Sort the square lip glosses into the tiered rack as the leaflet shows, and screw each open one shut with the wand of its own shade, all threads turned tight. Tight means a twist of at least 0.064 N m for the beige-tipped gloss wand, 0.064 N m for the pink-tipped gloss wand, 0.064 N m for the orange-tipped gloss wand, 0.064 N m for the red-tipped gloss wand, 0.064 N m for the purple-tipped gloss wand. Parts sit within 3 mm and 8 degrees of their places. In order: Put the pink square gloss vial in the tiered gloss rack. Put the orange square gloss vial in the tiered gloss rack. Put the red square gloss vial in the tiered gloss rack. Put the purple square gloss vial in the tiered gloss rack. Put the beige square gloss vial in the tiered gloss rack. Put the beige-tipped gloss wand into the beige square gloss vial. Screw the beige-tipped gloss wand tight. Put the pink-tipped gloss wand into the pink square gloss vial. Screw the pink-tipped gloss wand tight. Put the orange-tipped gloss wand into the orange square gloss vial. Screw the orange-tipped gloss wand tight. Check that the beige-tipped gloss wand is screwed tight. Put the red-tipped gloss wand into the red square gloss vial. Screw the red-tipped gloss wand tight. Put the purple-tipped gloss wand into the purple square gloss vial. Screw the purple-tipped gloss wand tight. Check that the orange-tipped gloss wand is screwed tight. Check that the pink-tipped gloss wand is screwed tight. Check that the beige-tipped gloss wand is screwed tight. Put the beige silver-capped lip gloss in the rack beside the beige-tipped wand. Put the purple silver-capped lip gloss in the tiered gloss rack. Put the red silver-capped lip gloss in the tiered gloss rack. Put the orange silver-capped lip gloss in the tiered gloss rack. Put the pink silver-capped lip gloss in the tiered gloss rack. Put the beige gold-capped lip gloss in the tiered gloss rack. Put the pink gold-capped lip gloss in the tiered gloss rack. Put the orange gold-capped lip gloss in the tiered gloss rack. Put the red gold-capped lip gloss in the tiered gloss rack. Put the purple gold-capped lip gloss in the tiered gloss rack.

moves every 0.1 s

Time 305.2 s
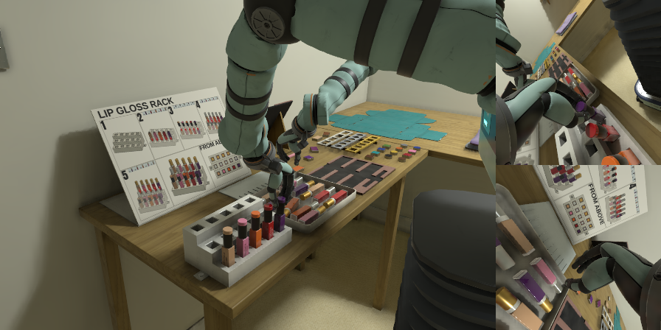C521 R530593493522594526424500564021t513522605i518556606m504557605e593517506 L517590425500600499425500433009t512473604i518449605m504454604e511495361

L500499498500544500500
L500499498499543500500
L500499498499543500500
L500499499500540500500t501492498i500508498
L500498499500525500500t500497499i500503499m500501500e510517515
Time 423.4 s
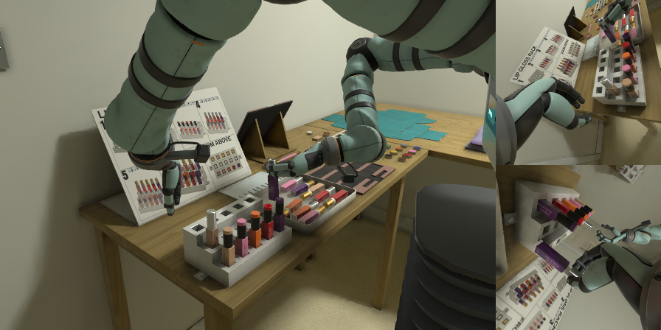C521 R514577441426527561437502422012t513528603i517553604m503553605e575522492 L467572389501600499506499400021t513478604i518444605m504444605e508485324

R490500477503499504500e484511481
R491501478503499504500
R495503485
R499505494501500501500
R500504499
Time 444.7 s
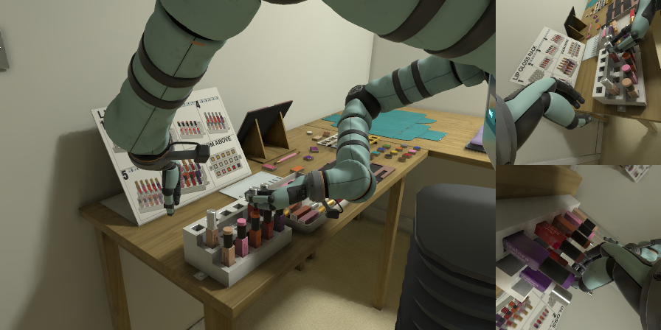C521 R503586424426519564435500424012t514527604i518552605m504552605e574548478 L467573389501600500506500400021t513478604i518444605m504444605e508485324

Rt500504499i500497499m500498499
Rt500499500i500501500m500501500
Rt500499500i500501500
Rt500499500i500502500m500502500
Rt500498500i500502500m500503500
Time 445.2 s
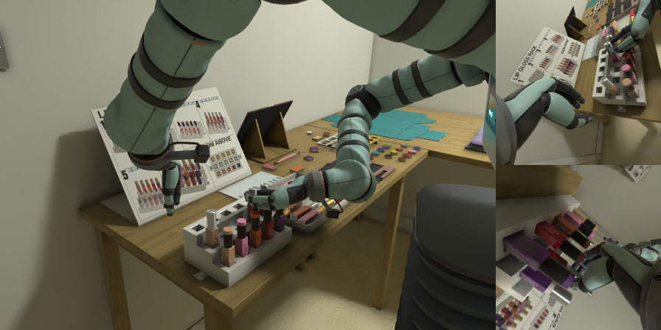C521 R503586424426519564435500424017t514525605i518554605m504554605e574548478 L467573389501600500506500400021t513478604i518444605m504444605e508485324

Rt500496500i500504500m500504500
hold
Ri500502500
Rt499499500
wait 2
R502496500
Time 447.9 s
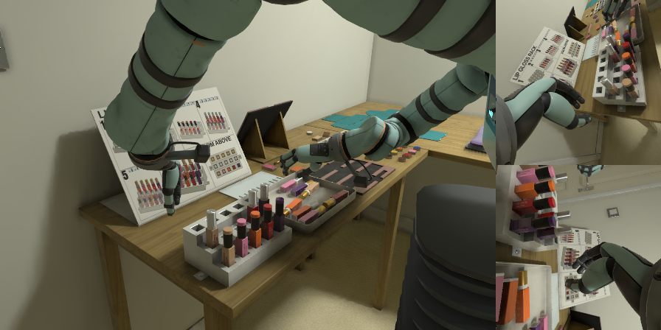C521 R527583448469578555406466495021t513522605i518556605m503557605e604567486 L467573389501600500506500400021t513478604i518444605m504444605e508485324

R511507510486511499500e515508498
R510507510486511499500
R510507510486511500500
R510507510486511500500
R510508511486510499500
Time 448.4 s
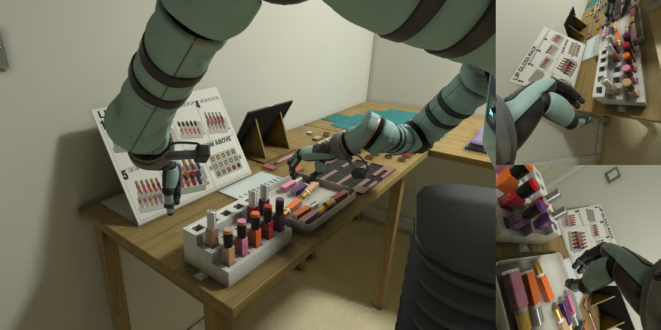C521 R533589453480591536408470524021t513522605i518556605m503557605e613572484 L467573389501600500506500400021t513478604i518444605m504444605e508485325

R511508511486510499500
R511508511487511499500
R511508510487511499500e514504499
R511508510486511500500
R510508511486511500500
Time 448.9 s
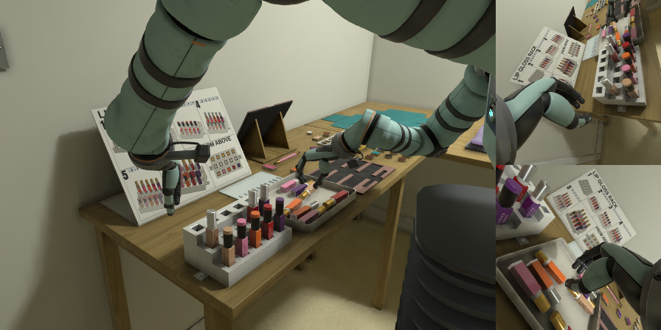C521 R538594458486598513415482549021t513522605i518556605m503557605e623575483 L467573389501600500506500400021t513478604i518444605m504444605e508485325

R510508511486511499500
R510508511486511499500
R510509511486510499500
R510511509488509499500
R508513507490508500500
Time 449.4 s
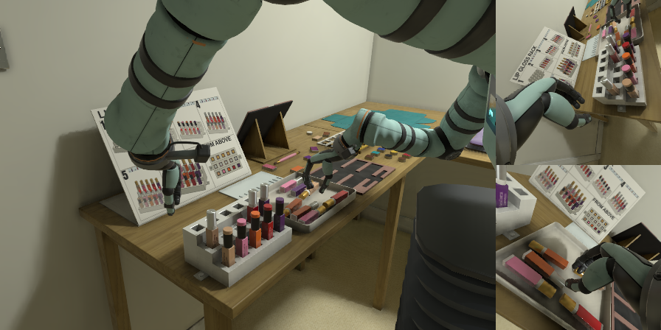C521 R544600463489599490426499567021t513522605i518556605m503557605e632576482 L467572389501600500506500400021t513478604i518444605m504444605e508485325

R504514504e508498502
R502515501499501500500
R501512500
R501508499
hold
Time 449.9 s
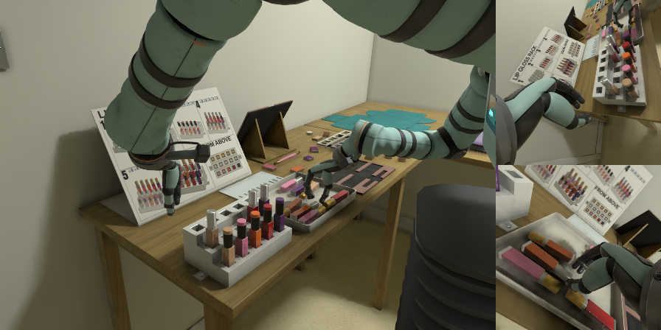C521 R544607464488598487428500569021t513522605i518556605m503557605e636576482 L467573389501600499506499400021t513478604i518444605m504444605e508485325

hold
R501499500
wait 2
R501502500
R501505500
R501505500
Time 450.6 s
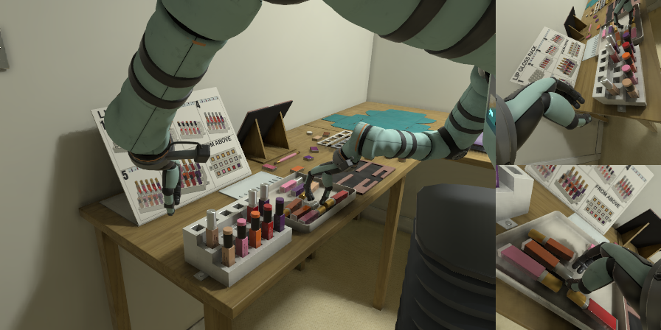C521 R544609464488599487428500569021t513522605i518556605m503557605e636576481 L467573389501600500506499400021t513478604i518444605m504444605e508485325

R500504500
R499502501500501500500
R498500502500503500500
R498499502500504500500
R498499501500504500500
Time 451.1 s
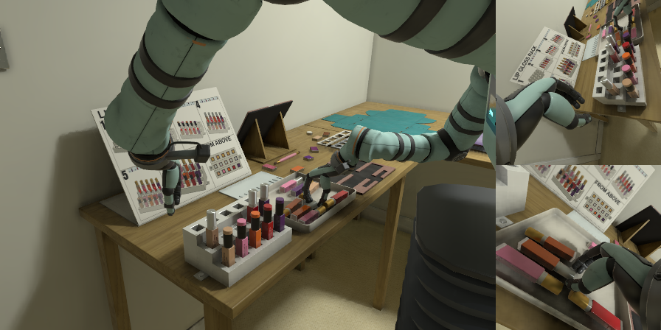C521 R543611465488599488430501572021t513522605i518556605m503557605e635577480 L467573389501600500506499400021t513478604i518444605m504444605e508485325

R498498501500504500500
R498498501500503500500
R499499501500502500500
hold
hold
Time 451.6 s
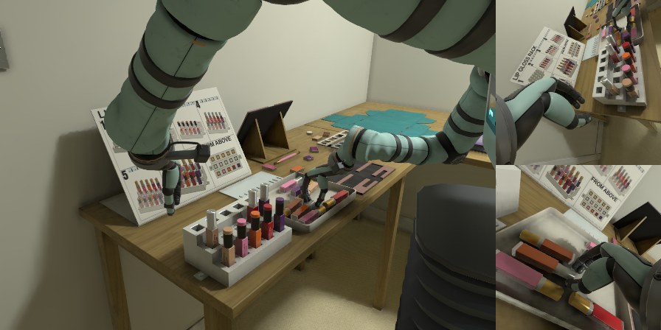C521 R542611466488599488434501575021t513522605i518556605m503557605e634578479 L467572389501600500506499400021t513478604i518444605m504444605e508485325

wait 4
R500499499
hold
R501498499
hold
R500499499500497500500
R499500498500492500500
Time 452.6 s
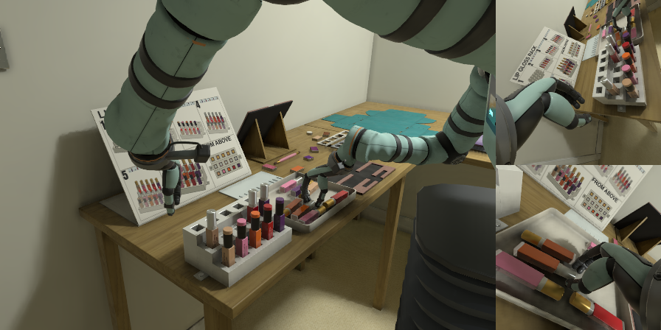C521 R542611465488599488433501574021t513522605i518556605m503557605e634578479 L467573389501600500506499400021t513478604i518444605m504444605e508485325

R499500497500488500500e499488516
R498499496500486500500
R498499496500489500500
R498499496500495500500
R499499496
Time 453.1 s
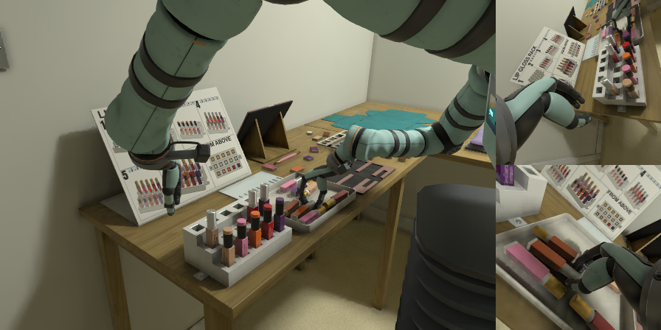C521 R541611463491599486420501560021t513522605i518556605m503556605e633573485 L468572390501600499506499400021t513478604i518444605m504444605e508485325

hold
R500499498
Rm501500500
hold
Ri500500501
hold
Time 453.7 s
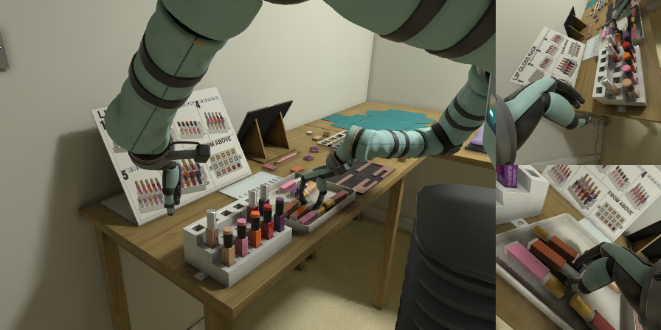C521 R540611463491599486420501560021t513522605i518556606m504556605e633574484 L468572390501600499506499400021t513478604i518444605m504444605e508485325

R501497500500499501500
R501495500
R500495499m499500500
R498497497i500500499
R498498497t500496500i500504499m500504500
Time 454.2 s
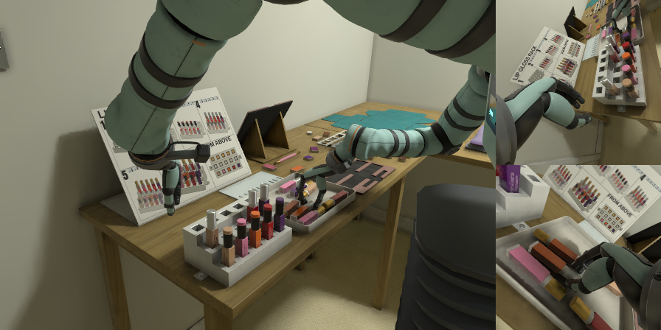C521 R540610462490598486419500559021t513522605i518556605m503556605e632574485 L467572389501600500506499400021t513478604i518444605m504444605e508485325

Rm500504500
hold
hold
R501499499t500503500m500499500
R501500499t501509498i500496499m500497499
R500501499t500502500i500499500m500499500
